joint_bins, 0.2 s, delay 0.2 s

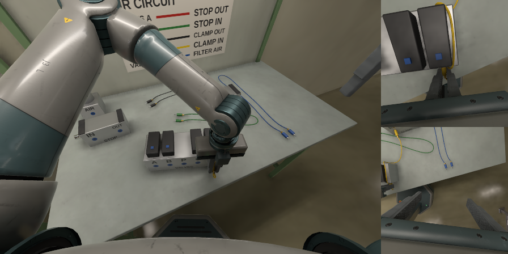R joints 134 71 -95 117 -59 115 -128, 402 -421 1125, 0 0 -100, 0 -100 0, 128. L joints 107 -1 -105 127 -85 67 -50, 332 -76 847, -1 0 -100, 10 -99 0, 13. Torso joints 599. Base. Camera 129 -1 1319, 63 1 -77, 2 -100 0

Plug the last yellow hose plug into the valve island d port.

128 128 128 128 128 128 128 255 128 128 128 128 128 128 128 1 128 128 128 128
